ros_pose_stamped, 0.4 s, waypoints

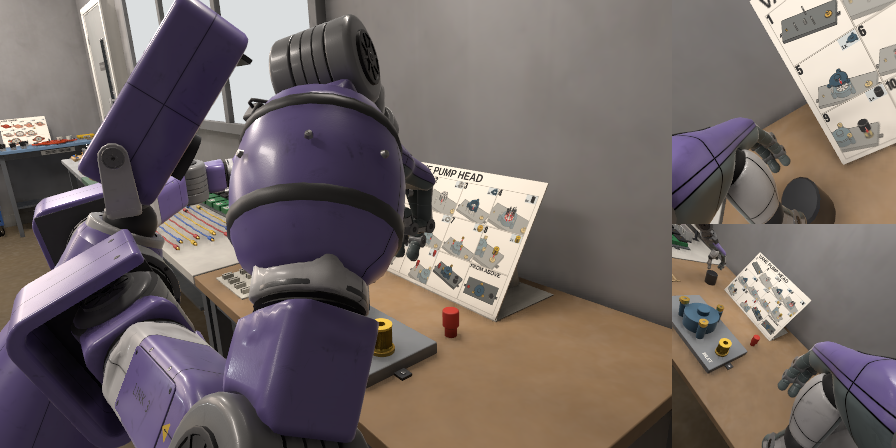R 331 -301 322, 1 0 -100, 91 42 1, 52, tips 15 13 124, 23 80 125, 6 81 125, -10 40 66. L 664 430 101, 0 0 -100, -97 -25 0, 54, tips 15 -12 124, 24 -81 126, 6 -81 126, -10 -40 66. Base. Camera 57 -718 517, 43 85 -30, 88 -47 -7
right_pose: {position: {x: 0.3309, y: -0.3008, z: 0.3218}, orientation: {x: 0.537, y: 0.844, z: 0.002, w: 0.002}}
right_gripper: {position: 0.0523}
right_thumb: {thumb_x: 0.0151, thumb_y: 0.0132, thumb_z: 0.1244}
right_index: {index_x: 0.0231, index_y: 0.0803, index_z: 0.1254}
right_middle: {middle_x: 0.0058, middle_y: 0.0806, middle_z: 0.1255}
right_ring: {ring_x: -0.0098, ring_y: 0.0403, ring_z: 0.0658}
left_pose: {position: {x: 0.6640, y: 0.4298, z: 0.1007}, orientation: {x: -0.792, y: 0.611, z: -0.001, w: 0.000}}
left_gripper: {position: 0.0542}
left_thumb: {thumb_x: 0.0149, thumb_y: -0.0120, thumb_z: 0.1244}
left_index: {index_x: 0.0236, index_y: -0.0812, index_z: 0.1257}
left_middle: {middle_x: 0.0059, middle_y: -0.0813, middle_z: 0.1257}
left_ring: {ring_x: -0.0099, ring_y: -0.0400, ring_z: 0.0659}
base: {forward: 0.0000, left: 0.0000, turn_left: 0.000}

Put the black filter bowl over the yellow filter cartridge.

right_pose: {position: {x: 0.3317, y: -0.3001, z: 0.3213}, orientation: {x: 0.537, y: 0.844, z: 0.001, w: 0.002}}
right_gripper: {position: 0.0527}
right_thumb: {thumb_x: 0.0145, thumb_y: 0.0116, thumb_z: 0.1244}
right_index: {index_x: 0.0232, index_y: 0.0804, index_z: 0.1254}
right_ring: {ring_x: -0.0098, ring_y: 0.0407, ring_z: 0.0653}
left_pose: {position: {x: 0.6650, y: 0.4316, z: 0.0927}, orientation: {x: -0.792, y: 0.611, z: -0.001, w: 0.000}}
left_gripper: {position: 0.0537}
left_thumb: {thumb_x: 0.0149, thumb_y: -0.0111, thumb_z: 0.1244}
left_index: {index_x: 0.0236, index_y: -0.0813, index_z: 0.1257}
left_ring: {ring_x: -0.0099, ring_y: -0.0400, ring_z: 0.0660}
base: {forward: 0.0003, left: 0.0002, turn_left: 0.000}
